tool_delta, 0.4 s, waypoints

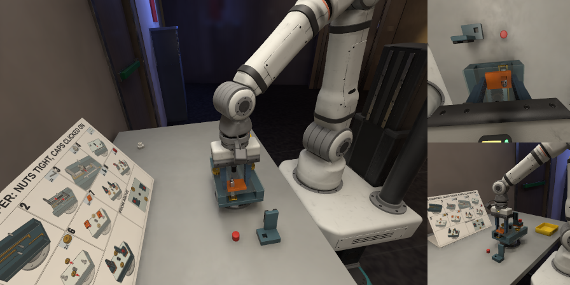R 35 365 404, 1 100 0, -99 1 -13, 49. Base. Camera 474, -3 51 86, 100 6 0

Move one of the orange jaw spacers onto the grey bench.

R500500471500500500490 B500500500
